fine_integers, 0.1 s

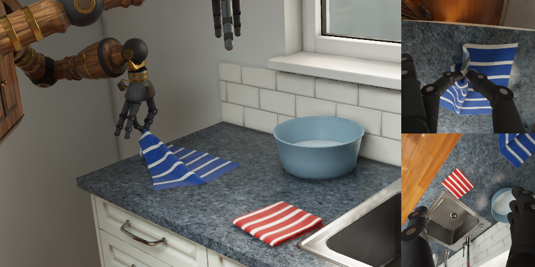R 686 31 445, 0 0 -100, 0 100 0, 126, tips 0 -75 145, 23 74 147, 0 74 147, -23 74 147. L 416 420 113, 1 1 -100, 71 71 2, 0, tips 0 6 146, 23 -88 141, 0 -12 147, -23 -85 141. Camera 682 -1373 718, -5 94 -34, 100 3 -8
68602,3090,44535,14,-31411,-1,12610,0,-7530,14509,2303,7362,14674,0,7362,14674,-2303,7362,14674,41584,42043,11273,12006,28909,187,0,0,596,14553,2303,-8794,14076,0,-1166,14691,-2303,-8450,14150

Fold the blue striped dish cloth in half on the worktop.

68665,3042,44525,12,-31409,2,12610,0,-7528,14510,2303,7360,14675,0,7360,14675,-2303,7360,14675,44555,44779,11310,12017,28910,180,0,0,-376,14088,2303,-8975,13936,0,194,14126,-2303,-7851,14450
